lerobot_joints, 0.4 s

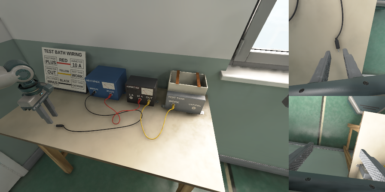R joints 107 62 -74 111 -70 115 -125, 488 -372 1114, 0 0 -100, 0 100 0, 128. L joints 84 88 -86 113 88 -88 127, 439 557 865, 0 1 -100, -98 -21 -1, 34. Torso joints 626. Base. Head 14 40. Camera 135 21 1361, 74 18 -65, 23 -97 0
{"right_j1.pos": 107.5, "right_j2.pos": 61.5, "right_j3.pos": -74.3, "right_j4.pos": 110.7, "right_j5.pos": -69.5, "right_j6.pos": 115.3, "right_j7.pos": -125.0, "right_grip.pos": 100, "left_j1.pos": 83.6, "left_j2.pos": 88.1, "left_j3.pos": -86.0, "left_j4.pos": 112.9, "left_j5.pos": 88.3, "left_j6.pos": -87.7, "left_j7.pos": 127.2, "left_grip.pos": 26, "t1.pos": 625.8, "forward.pos": 0.0, "left.pos": 0.0, "turn_left.pos": 0.0, "pan.pos": 13.6, "tilt.pos": 40.1}

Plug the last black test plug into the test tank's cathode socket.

{"right_j1.pos": 107.5, "right_j2.pos": 61.5, "right_j3.pos": -74.3, "right_j4.pos": 110.8, "right_j5.pos": -69.6, "right_j6.pos": 115.3, "right_j7.pos": -125.0, "right_grip.pos": 100, "left_j1.pos": 81.9, "left_j2.pos": 89.0, "left_j3.pos": -86.9, "left_j4.pos": 112.8, "left_j5.pos": 88.1, "left_j6.pos": -85.3, "left_j7.pos": 128.8, "left_grip.pos": 26, "t1.pos": 625.9, "forward.pos": -0.1, "left.pos": 0.0, "turn_left.pos": 0.0, "pan.pos": 13.5, "tilt.pos": 40.1}
